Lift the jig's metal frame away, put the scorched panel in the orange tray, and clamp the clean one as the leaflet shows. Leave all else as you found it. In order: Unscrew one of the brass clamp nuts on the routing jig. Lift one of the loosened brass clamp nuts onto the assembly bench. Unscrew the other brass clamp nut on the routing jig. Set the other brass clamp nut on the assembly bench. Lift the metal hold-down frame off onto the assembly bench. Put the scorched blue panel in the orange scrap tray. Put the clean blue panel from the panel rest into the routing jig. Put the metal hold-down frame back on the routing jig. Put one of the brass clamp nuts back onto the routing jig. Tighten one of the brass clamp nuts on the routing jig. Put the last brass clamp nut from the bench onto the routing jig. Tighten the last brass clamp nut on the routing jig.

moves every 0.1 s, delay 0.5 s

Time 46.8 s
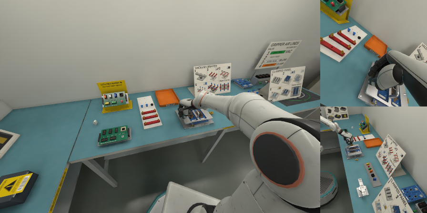C542 R545646386500600500478500597000t522554677i534578678m509573676r486557594l470556584e547534265 E518542

R497501522i502511503
R488500521i503514505
R482501517i503515505
R481500514i502508502
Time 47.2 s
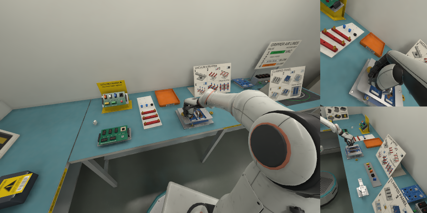C542 R553647390500600500477500597000t522554677i532571676m509579678r486557594l470556584e549535270 E518542

R482499512i500498499
R479499505t506503499i499495499
R477500496t508502500i499494499
R481500487t510497501
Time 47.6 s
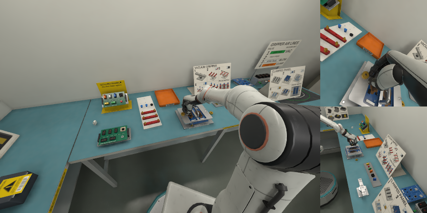C542 R549648399500600499478501597007t520553677i534583679m509579678r486557594l470556584e549537277 E518542

R487500481t508493502
R493500478t503493502
R496499478t498498501
R499499478t496500500
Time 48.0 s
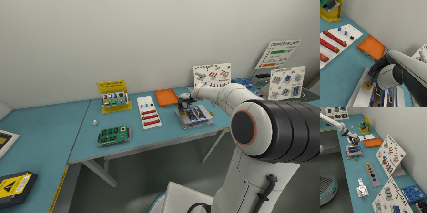C542 R542647402501600499477501597000t518561674i534580679m509579678r486557594l470556584e547538278 E518542

R502499479m500499500
R509499482
R517500487
R523500495m499496498
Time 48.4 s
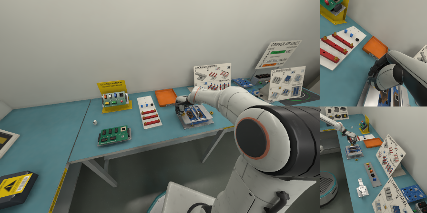C542 R537648394501600500478500598004t525553677i534579678m509579678r486557594l470556584e545536271 E518542

R527500501m499498499
R526502506
R521503508m500506503
R519502512m500506503
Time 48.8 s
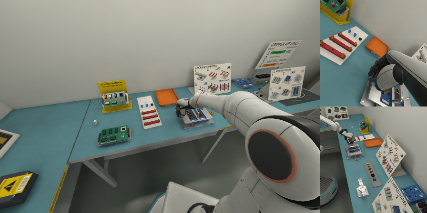C542 R540647386500600500477500597003t522554677i534579678m510579678r486557594l470556584e546534265 E518542

R516501517i501507502
R506501520i502510503
R497501521i502512504
R489500519i503514505
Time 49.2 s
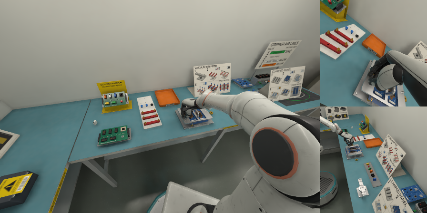C542 R549647387500600500477500597000t522555676i533573676m509576677r486557594l470556584e548534267 E518542

R484500515i503514504
R489499509
Ri500497499
Ri499494499
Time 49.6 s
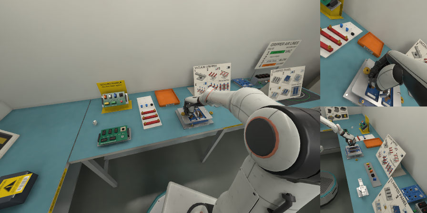C542 R553647395500600500478500597000t521554677i532572676m508579678r486557594l470556584e549536274 E518542

Rt503503500
R498498500t504503500i499497499
R492499505t504504499
R485500509t505505499
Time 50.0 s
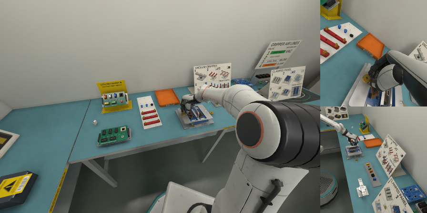C542 R549647399501600499478501597009t519552677i535585680m508579678r486557594l470556584e549538277 E518542

R480500505t507505499
R479499497t508501500m500499500
R481499487t510497501
R487499481t506493502
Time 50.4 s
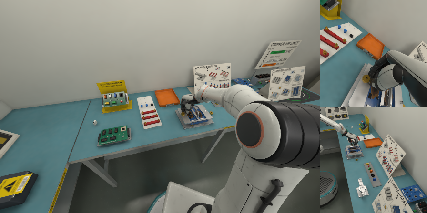C542 R548647401501600500478500597005t517552677i534578678m508579678r486557594l470556584e548538278 E518542

R492500479t502493502
R494499479t498496502
R497499478t496498501
R502500478t495500500
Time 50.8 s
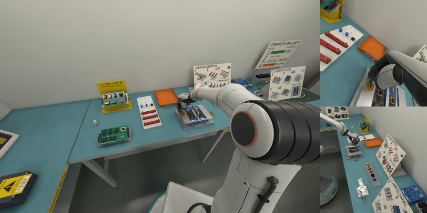C542 R540647400501600500478501597000t525561675i534579678m508579678r486557594l470556584e546537277 E518542

R510500482
R517499487m500497498
R523498494
R528498500m499495497
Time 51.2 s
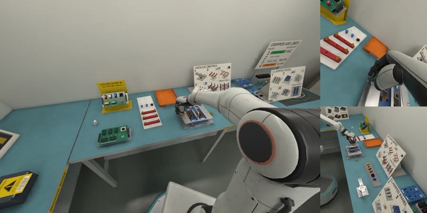C542 R537647391500600500478500598005t524554677i534579678m509581679r486557594l470556584e545535269 E518542

R528501505
R523504507m500504503
R519503511m500505503
R516502516i501505502
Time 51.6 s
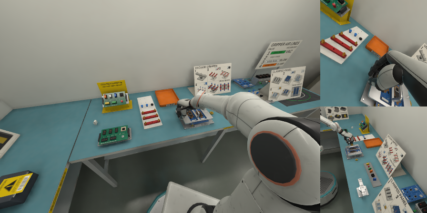C542 R542647386500600500477500597001t521554677i534579678m509575676r486557594l470556584e547534265 E518542

R507501519i502508503
R497501520i502510504
R489501519i503512504
R484500517i502511503
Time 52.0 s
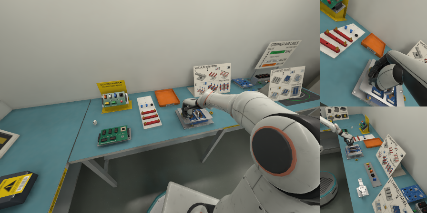C542 R551647388500600500477500597000t521554677i532572676m509578678r486557594l470556584e548535268 E518542

R483499514i501505501
R483498512i500499499
R480498505t505501500i499495499
R479500497
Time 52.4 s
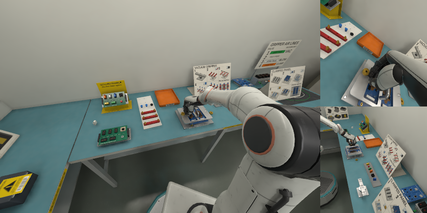C542 R552647397500600499478501598004t521554677i534580679m509579678r486557594l470556584e549537275 E518542

R481500488t510496501i499497499
R487500481t506491503
R492500478t502490503
R494499478t499495502
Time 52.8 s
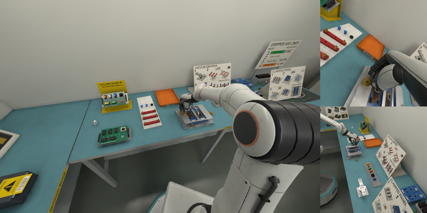C542 R545647402501600499477501597001t514558675i534582679m509579678r486557594l470556584e547538278 E518542

R492499480t497500500
R491499483t497499499i500503500m500503500
R494499490t498494499i500509500m500508500
R499499497t499487499i500514500m500513500
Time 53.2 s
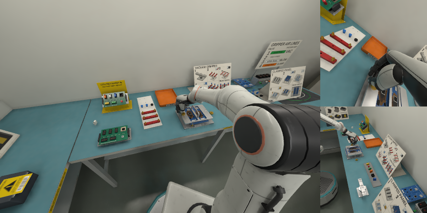C542 R538647396501600500478500598004t525554677i533579678m509579678r486557594l470556584e546536273 E518542

R505499502t499483500i500517500m500516500
R511499504t500485500i500514500m500514500
R516499506m500509500
R519499508
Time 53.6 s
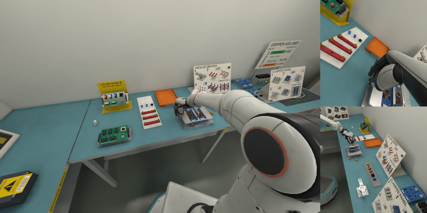C542 R535647389501600500478500598010t522551677i533582678m509582678r486557594l470556584e545534267 E518542

R518499508
R514499506
R508499503
hold
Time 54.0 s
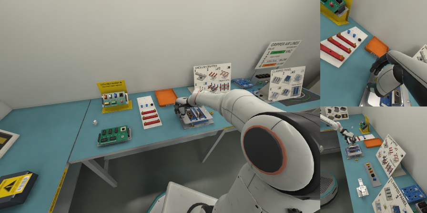C542 R539647391500600500478500598045t521533676i533600678m509600678r486557594l470556584e546535269 E518542

hold
Rt500503500i500498500m500497500
Rt500506500i500496500m500495500
Rm500495500
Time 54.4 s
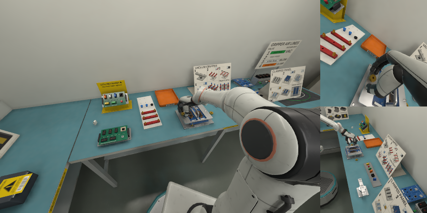C542 R545647394500600499478501597047t521532676i533601678m509601678r486557594l470556584e547536272 E518542

Rt500504500i500496500m500495500
Rt500503500i500496500m500495500
Rt500503500i500496500m500495500
Rt500503500i500496500m500495500
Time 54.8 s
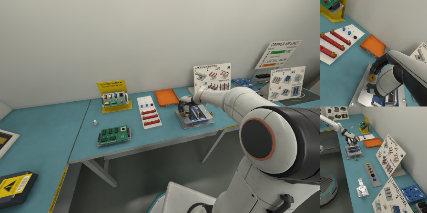C542 R545647394500600500478501598043t521534676i533599678m509598678r486557594l470556584e547536272 E518542

Rt500504500i500496500m500495500
Rt500504500i500496500m500495500
Rt500504500i500496500m501500500
Rt499500500i500496500m500501499
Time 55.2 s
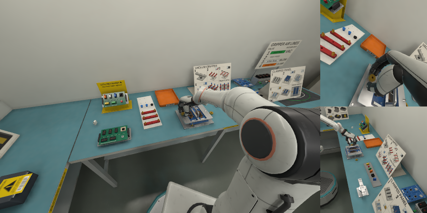C542 R545647394500600500478501598032t522539676i533594678m509592678r486557594l470556584e547536272 E518542

Rt499499500i500496500
Rt500501500i500501500m500499500
Rt501509498i500498499m500495499r500500498l500500499
Rt501516496i499495498m500492498r500500496l501500496
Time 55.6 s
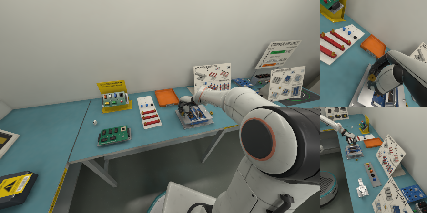C542 R545647394500600500478500598024t522543677i533589678m509588679r486557594l470556584e547536272 E518542

Rt501513497r500500496
Rt501513496i499494498m499492497r500500496l501501496
Rt501514496r500500496l501501496
Ri499493498m500491497r500501496
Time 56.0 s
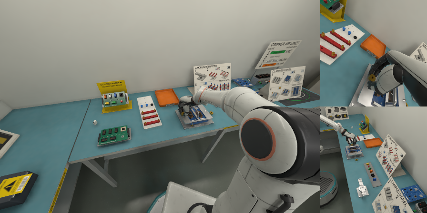C542 R545647394500600500478500598023t521544677i534588678m509589678r486557593l470556584e547536272 E518542

R501499499500499500500r500501496l500501497
R500499499500493500500r500501496l500501497
R500498499500486500500
R501495499500486500500t501515496m499491496r499501496l500501497
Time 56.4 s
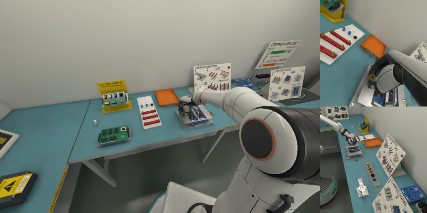C542 R545647394500600500478500598020t522546676i534587677m508588678r486557588l470556579e547536272 E518542

R501492499500490501500t501518495i499492498m499490496
R500488499500495501500t501520494i498491497m499489495r499502498l500501498
R500485499t501521493r500502499l500501499
R500487499500500500500t501518495i498492498m500490496r500502499l500501499
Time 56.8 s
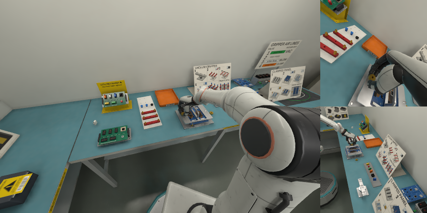C542 R545647394501600500467501595020t522545676i534586677m509588678r486558583l470558575e548536273 E518542

R501492499t501514496i499494498m500492497r500502499
hold
hold
R500499499
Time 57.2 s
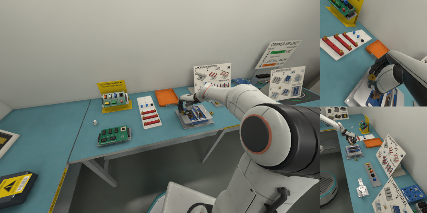C542 R545642394501600500459500591020t521546676i533586677m509588678r486559580l469559573e548536273 E518542

hold
R499498499500501500500
R492496499500507500500
R483494498500514500500
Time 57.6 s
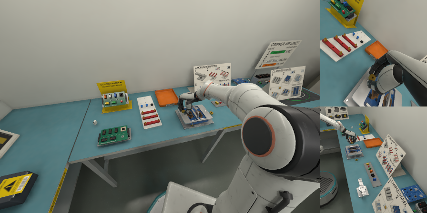C542 R545641394501600500458501591020t521545676i533586677m509588678r486561580l469560572e548536273 E518542

R479495498500517500500t501516495i499493498m500491496
R480497498500517500500t501520494i499491497m500489495
R481498499501515499500t501521493
R482498499501514499500
R482499498500515500500
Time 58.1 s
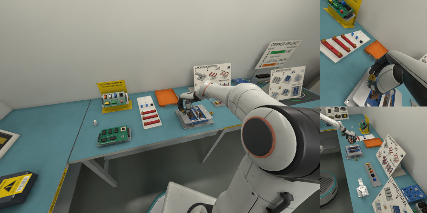C542 R542640394500600499466501594020t521545676i533586677m509588678r486561580l469560572e547535270 E518542

R483500498500515500500
R483504498500515500500
R482513499500515500500
R483522500500515499500
